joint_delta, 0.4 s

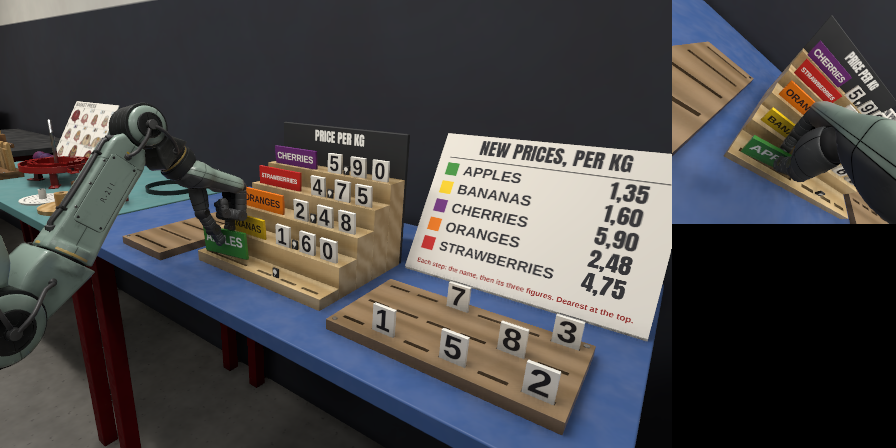R joints -28 1 136 -16 -97 7, 491 165 72, 11 -8 -99, 98 19 9, 0, tips 19 46 149, 22 66 151, 8 53 78, -13 50 69. Torso joints 558. Base. Camera 189 -633 369, 56 77 -31, 81 -58 2

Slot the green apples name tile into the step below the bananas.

R479504480460495539500t501508497i501492497m500500500r500500500 B500500500
